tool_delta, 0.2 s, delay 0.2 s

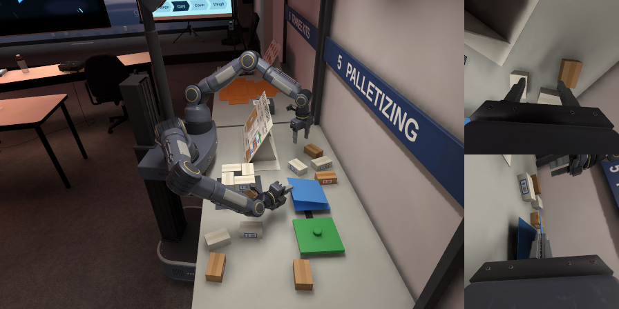R 187 827 925, 74 18 65, 23 -97 1, 1. L 296 788 1252, 0 100 0, 85 0 53, 66. Base. Camera 919, -4 57 82, 100 7 0

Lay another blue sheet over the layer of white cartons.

R533516469505531494499 B500500500
